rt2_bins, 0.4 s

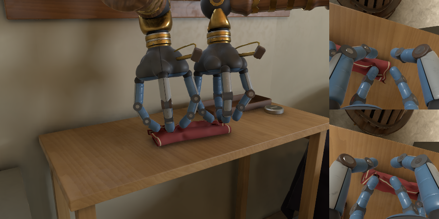R 376 190 824, -26 -1 -97, 17 98 -5, 44, tips 0 -31 179, 32 0 179, 0 32 179, -32 0 179. L 351 335 823, -24 -8 -97, -96 17 23, 45, tips 0 32 179, 32 0 179, 0 -32 179, -32 0 179. Base. Camera -301 459 1059, 94 -16 -29, -17 -98 -1

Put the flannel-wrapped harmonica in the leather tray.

0 108 124 129 128 128 128 197 128 128 128 128 128 128 128 128 128 128 128 128 109 126 129 128 128 128 196 128 128 128 128 128 128 128 128 128 128 128 128 128 128 128
